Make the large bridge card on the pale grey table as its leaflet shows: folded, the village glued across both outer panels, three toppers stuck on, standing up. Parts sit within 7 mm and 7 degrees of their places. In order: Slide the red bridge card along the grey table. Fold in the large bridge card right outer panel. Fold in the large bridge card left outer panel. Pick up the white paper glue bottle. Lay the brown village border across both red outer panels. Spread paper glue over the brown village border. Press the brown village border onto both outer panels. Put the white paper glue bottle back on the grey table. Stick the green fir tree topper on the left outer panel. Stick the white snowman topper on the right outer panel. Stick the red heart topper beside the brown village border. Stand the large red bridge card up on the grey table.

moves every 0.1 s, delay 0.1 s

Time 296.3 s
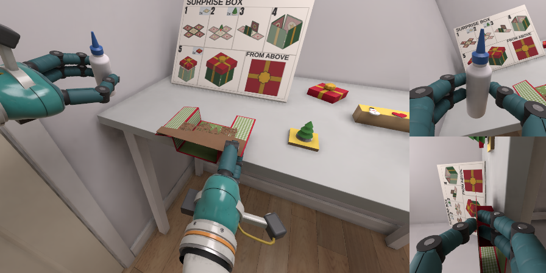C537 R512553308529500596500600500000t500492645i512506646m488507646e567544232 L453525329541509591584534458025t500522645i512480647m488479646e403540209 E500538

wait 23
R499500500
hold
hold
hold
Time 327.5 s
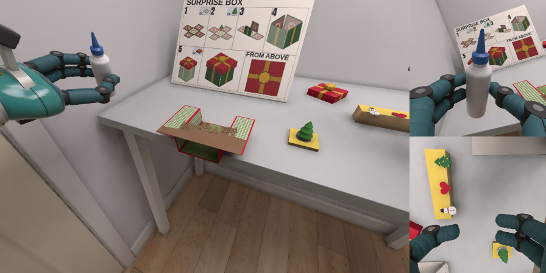C537 R601529328500600500463500407042t500470629i512529631m488529630e619489258 L453525329541509591584534458025t500522645i512480647m488479646e403540209 E500538

Re509479498
Re509475498
Re507475498
Re506476499
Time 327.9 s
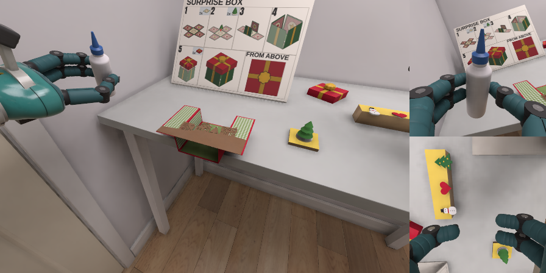C537 R601529328500600500463500407042t500470629i512529631m488529630e622479258 L453525329541509591584534458025t500522645i512480647m488479646e403540209 E500538

Re505476500
Re504477500
Re502477500
Re501478501
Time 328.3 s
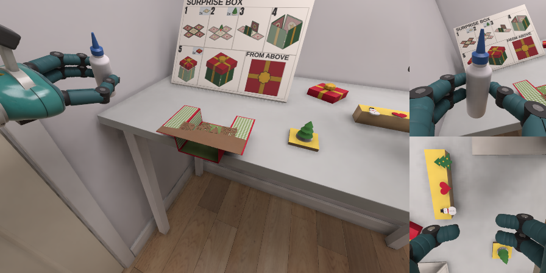C537 R601529328500600500463500407042t500470629i512529631m488529630e624472257 L453525329541509591584534458025t500522645i512480647m488479646e403540209 E500538

Re500478501
Re499480502
Re498479502
Re497480502
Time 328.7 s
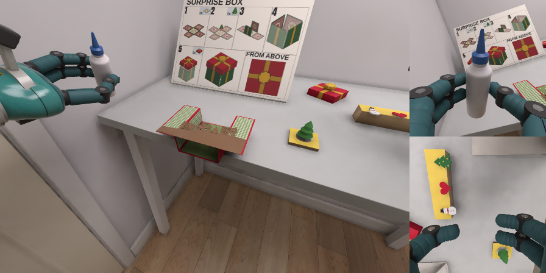C537 R601529328500600500463500407042t500470629i512529631m488529630e624460258 L453525329541509591584534458025t500522645i512480647m488479646e403540209 E500538

R500500500e496481503
Re495481503
Re494482503
Re494482503
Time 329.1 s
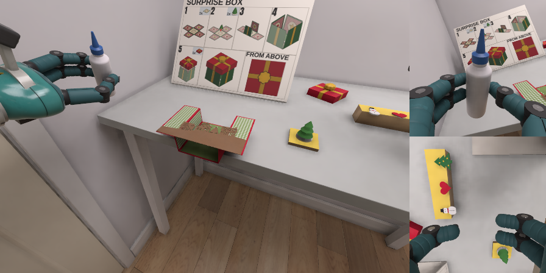C537 R601529328500600500463500407042t500470629i512529631m488529630e622452259 L453525329541509591584534458025t500522645i512480647m488479646e403540209 E500538

Re493482504
Re492483505
Re492482504
Re491483505
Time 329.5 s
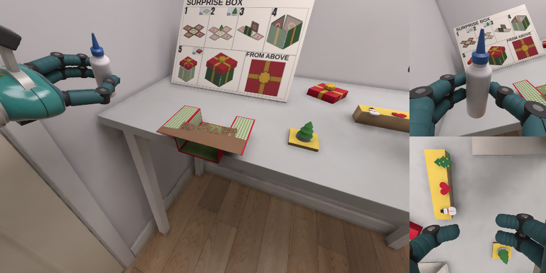C537 R601529328500600500463500407042t500470629i512529631m488529630e618444261 L453525329541509591584534458025t500522645i512480647m488479646e403540209 E500538

Re490484505
Re489483505
hold
hold
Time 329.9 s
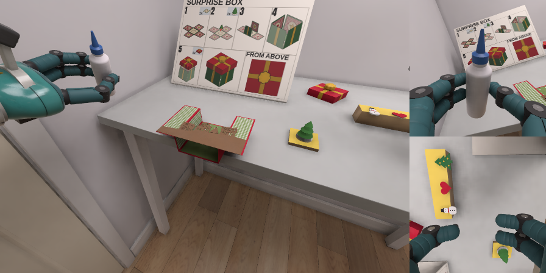C537 R601529328500600500463500407042t500470629i512529631m488529630e615439262 L453525329541509591584535458025t500522645i512480647m488479646e403540209 E500538

hold
hold
hold
R500500500
B507497497
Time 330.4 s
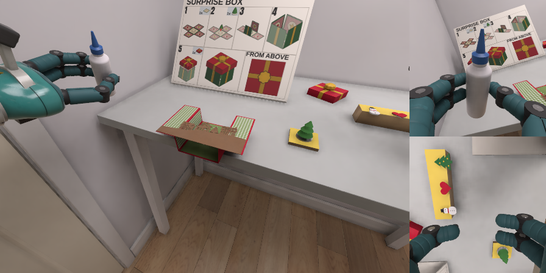C537 R601529328500600500463500407042t500470629i512529631m488529630e615438262 L453525329541509591584534458025t500522645i512480647m488479646e403540209 E500538

B520493491
B533489485
B537487483
B530490487
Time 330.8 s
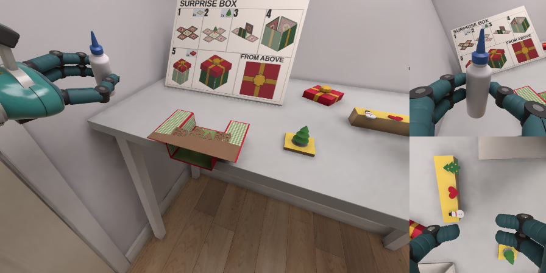C538 R608533331500600500462500408042t500470629i512529631m488529630e622442267 L460529334543509590584534457025t500522645i512480647m488479646e409544217 E500538

B515495493
hold
hold
hold
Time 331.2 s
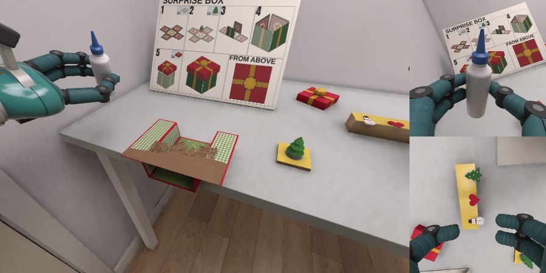C539 R602533326500600500462500408042t500470629i512529631m488529630e615442260 L454529328543509590584534457025t500522645i512480647m488479646e402544209 E500538

hold
hold
hold
hold
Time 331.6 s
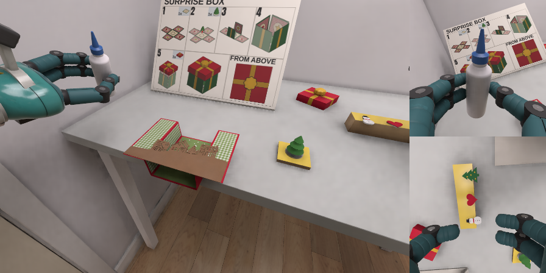C537 R597525329500600500463499407042t500470629i512529631m488529630e610434263 L449521329541509591584534458025t500522645i512480647m488479646e399536208 E500538

hold
hold
E499500
E484497
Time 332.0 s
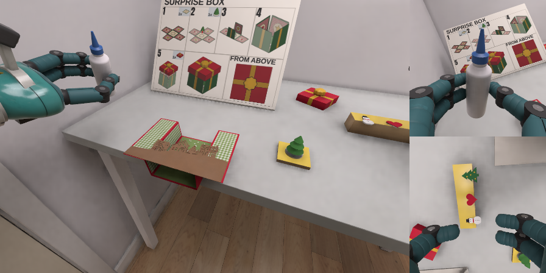C537 R597525329500600500463500407042t500470629i512529631m488529630e610434263 L449521329541509591584534458025t500522645i512480647m488479646e399536208 E500538

E456493
E428488
E415486
E423487
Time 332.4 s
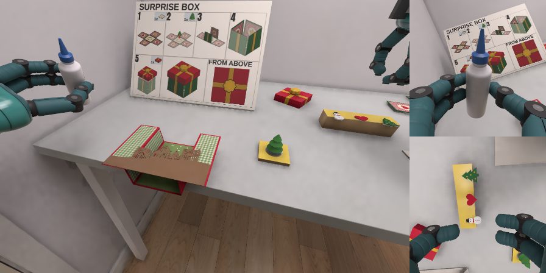C537 R591532338500600500472500404042t500470629i512529631m488529630e612441274 L444528324532509594588534467025t500522645i512480647m488479646e406543199 E489536

E450492
hold
hold
hold
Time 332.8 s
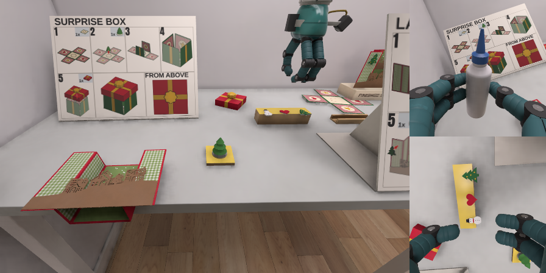C534 R556531358500600500501500400042t500470629i512529631m488529630e594440303 L419527302504509600594534493025t500522645i512480647m488479646e419542172 E476534

hold
hold
hold
L506500502500501499500i500506498m500503500
L513501503500502498500
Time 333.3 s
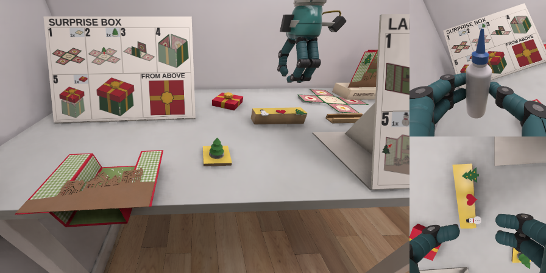C534 R554531359500600500503500400042t500470629i512529631m488529630e593440304 L418527301502509600594534495025t500521645i512480647m488479646e420542171 E476534

L522503505499504497500
L528504507499506496500
L535504508499507494500
L539504508499507494500
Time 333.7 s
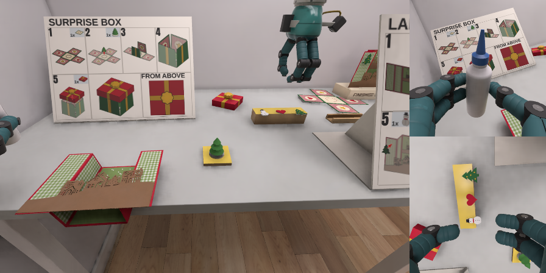C534 R554531359500600500503500400042t500470629i512529631m488529630e593440304 L431529304511510599595528487025t500522645i512481647m488479647e423544174 E476534

L542504508499508494500
L541505507499508494500
L540505507498508493500
L541504507498508493500
